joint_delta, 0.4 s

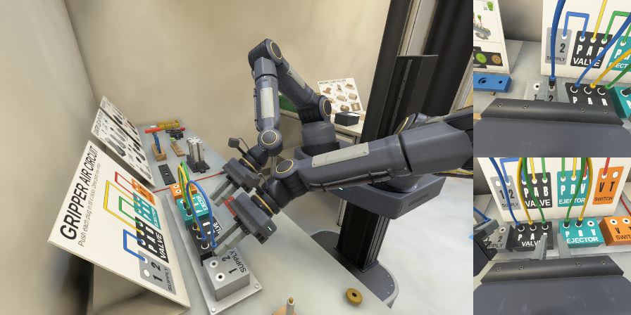R joints -17 54 13 100 59 -46 120, 608 -2 106, 80 0 -59, 1 -100 2, 20. L joints 27 61 45 101 34 -50 102, 665 150 97, 86 1 -51, 1 -100 0, 12. Torso joints 495. Base. Camera 772 477 468, -40 -81 -42, -89 45 -4

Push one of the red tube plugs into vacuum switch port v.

R499501500499502499499500 L499517495485485504503488 B500500500
